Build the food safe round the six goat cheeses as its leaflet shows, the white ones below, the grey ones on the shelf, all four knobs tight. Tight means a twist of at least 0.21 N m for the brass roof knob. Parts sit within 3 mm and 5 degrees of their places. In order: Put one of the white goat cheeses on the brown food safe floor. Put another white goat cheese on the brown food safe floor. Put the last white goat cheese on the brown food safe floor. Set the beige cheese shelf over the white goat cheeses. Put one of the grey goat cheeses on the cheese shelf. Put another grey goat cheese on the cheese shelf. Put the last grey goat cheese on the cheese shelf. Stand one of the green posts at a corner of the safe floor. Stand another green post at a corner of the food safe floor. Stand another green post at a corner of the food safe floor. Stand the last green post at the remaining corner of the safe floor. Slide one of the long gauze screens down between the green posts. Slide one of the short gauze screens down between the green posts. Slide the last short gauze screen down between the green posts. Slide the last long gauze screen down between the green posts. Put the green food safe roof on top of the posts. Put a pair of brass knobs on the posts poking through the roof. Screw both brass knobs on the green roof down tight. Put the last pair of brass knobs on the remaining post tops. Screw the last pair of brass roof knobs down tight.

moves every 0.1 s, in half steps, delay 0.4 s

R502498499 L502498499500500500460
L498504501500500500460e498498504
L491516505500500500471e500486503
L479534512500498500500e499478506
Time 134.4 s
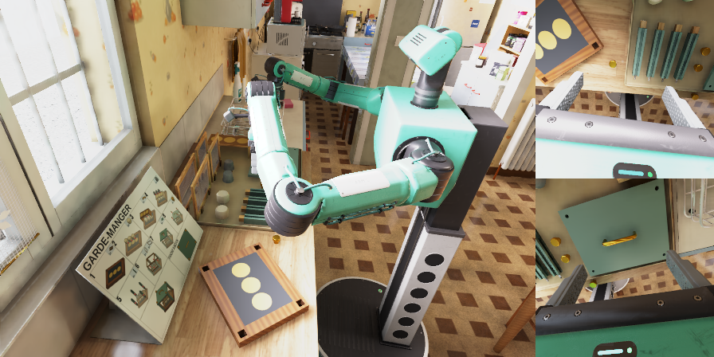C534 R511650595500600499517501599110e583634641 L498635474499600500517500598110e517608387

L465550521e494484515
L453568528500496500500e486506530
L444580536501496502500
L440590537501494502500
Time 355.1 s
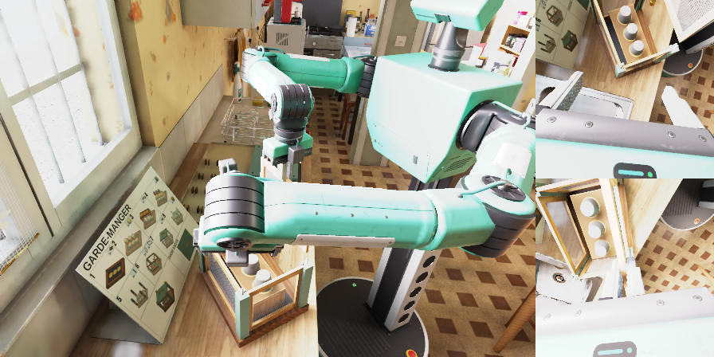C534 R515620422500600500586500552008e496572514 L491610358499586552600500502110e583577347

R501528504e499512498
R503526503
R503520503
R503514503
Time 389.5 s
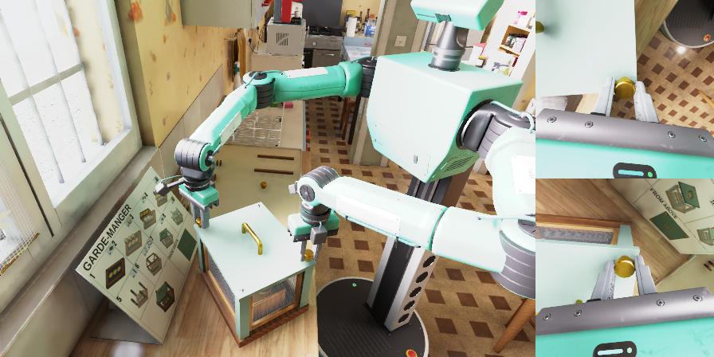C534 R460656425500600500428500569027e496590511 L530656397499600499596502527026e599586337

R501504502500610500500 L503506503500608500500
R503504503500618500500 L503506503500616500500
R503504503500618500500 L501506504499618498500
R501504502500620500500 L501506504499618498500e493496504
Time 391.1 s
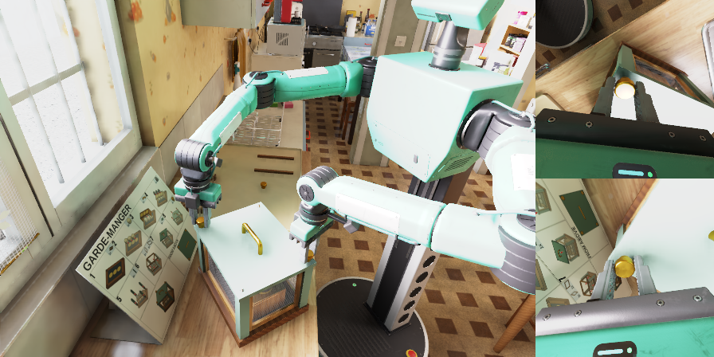C534 R460656424500600500588500453027e497589510 L530656397499600499417499444026e599583337

R501504502500620500500 L501506502500620500500e498500501
R501504502500620500500 L501506502500618500500
R501504502500618500500 L503506503500618500500
R501504502500618500500 L501506502500620500500e498500501
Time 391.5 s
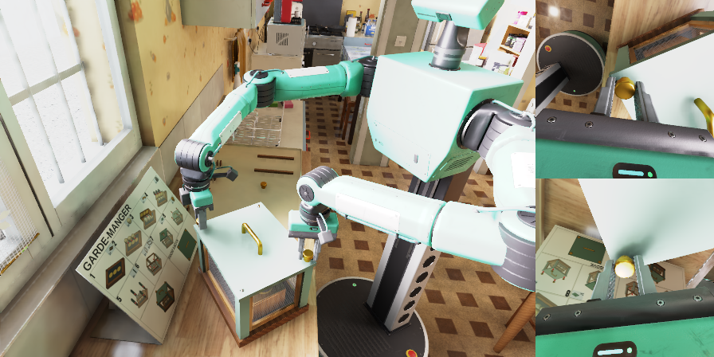C534 R460656424500600500521500402027e497588510 L530656397499600499403499526026e599583337

R503504503500620500500e502496493 L501506502500620500500
R503504503500620500500 L501506502499618498500
R503504503500616500500 L503506503499614498500
R503504503500598500500 L503506503499598498500
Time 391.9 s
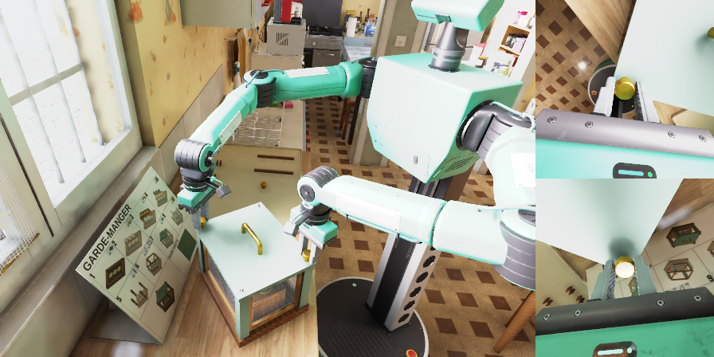C534 R460656424500600500448500414027e497589510 L530656397499600499446500584026e599582337

R501504502500578500500 L501506502500578500500
R501504502500544500500 L501506502500546500500
R501504502500516500500
hold
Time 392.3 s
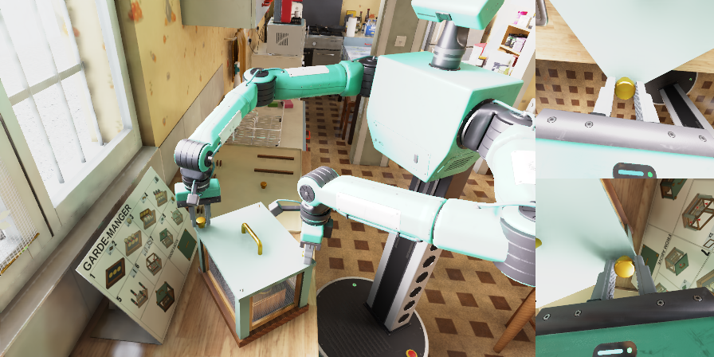C534 R460656424500600500400500493027e497587510 L530657397498600499537502593026e598581337

hold
R503506503500498500514 L501506502499500498514
R503506503500498500513 L501506502499500498513
L501502502500500500500
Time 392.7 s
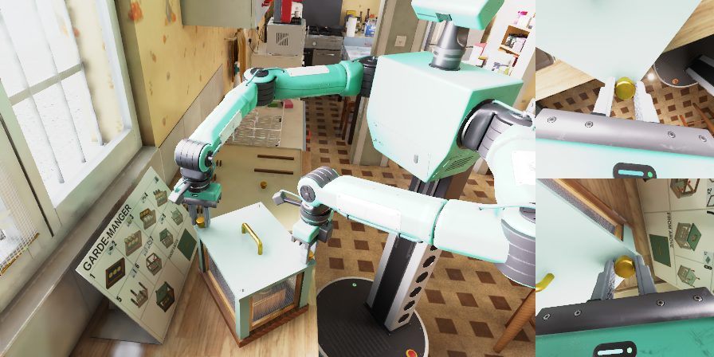C534 R460656424500600500402500520027e497587510 L530657397498600499561502580026e599581337

hold
R504494505498494501500 L505496503500496500500
R503494503498470501500 L503496503500472500500
R500498503500440500500 L501498502500440500500
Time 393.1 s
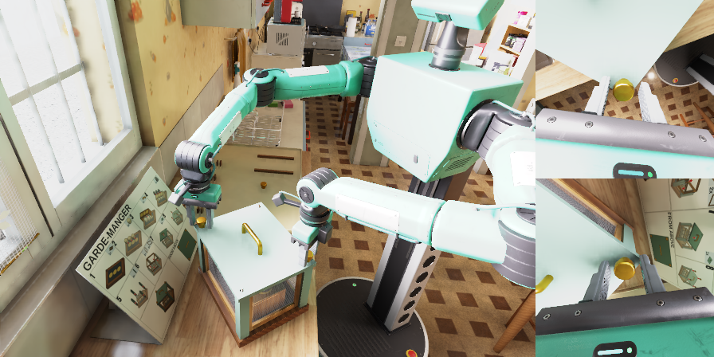C534 R460657424500600500402500520040e497587510 L530658397499600499561501579039e598581337

R501500502500410500500 L501500502500410500500e497502503
R501500502500390500500e502510490 L501500502498390501500
R503498503500382500500 L501498504500382503500
R501494502500380500500 L501496504501378502500
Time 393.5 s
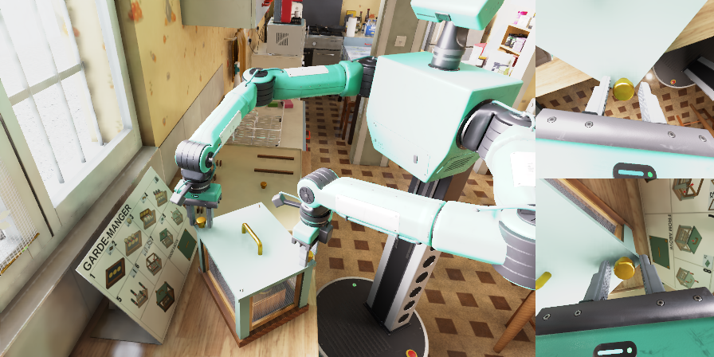C534 R460657425500600500401500511040e496587510 L530657397499600499554501584039e598581337

R504502505500380500500 L504502502501378502500
R501498502499380498500 L501498502500380500500
R503500503499378498500 L501498502500378500500
R504498502500376500500 L503498503501378502500
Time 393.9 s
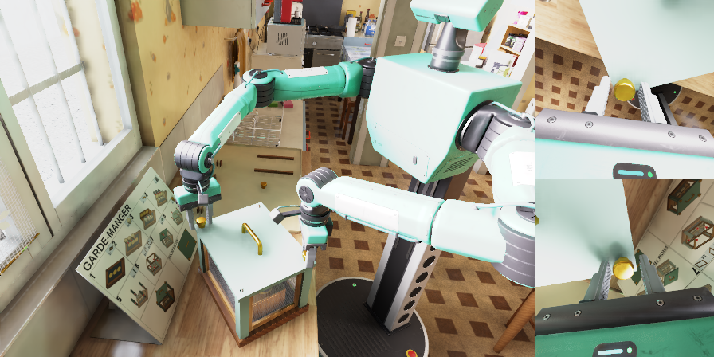C534 R459657424500600500419500441040e497588510 L529657397498600499482501598039e598580337

R503498503500378500500 L503500503501380502500e500506500
R501496502500380500500e504504489 L503498503501380502500
R503498503500378500500 L500498503500378500500
R503496503499378498500 L500498503500378500500
